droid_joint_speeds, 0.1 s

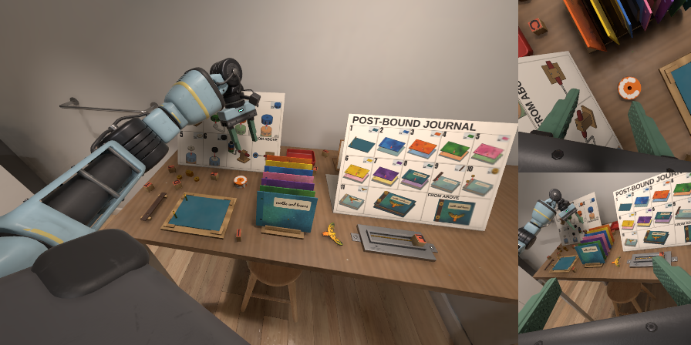R joints 30 49 63 143 -60 87 13, 295 -319 320, 62 73 -28, 71 -68 -21, 110. L joints 109 37 -55 53 -97 107 -95, 634 351 147, -2 -29 -96, -94 33 -8, 60. Torso joints 406. Base. Head 30 40. Camera 188 43 463, 67 38 -64, 50 -87 0

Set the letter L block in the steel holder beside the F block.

[0.00, 0.00, 0.00, 0.00, 0.00, 0.00, 0.00, 0.00, 0.09, 0.22, -0.16, -0.47, -0.15, 0.08, -1.05, 0.46, 0.000, 0.000, 0.000, 0.00, 0.00, 0.00]
